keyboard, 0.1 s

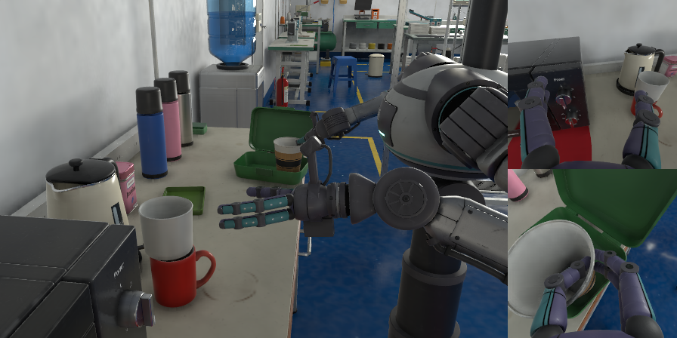R 139 415 1269, -44 59 68, 88 11 47, 0, tips 0 -5 95, 8 5 96, -8 5 96. L -13 217 458, -96 15 25, 27 14 95, 83, tips 0 50 96, 8 -49 97, -8 -49 97. Camera 515, 0 36 93, 100 0 0

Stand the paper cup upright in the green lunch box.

R> thumb 0 -5 2 index 0 4 2 middle 0 4 2
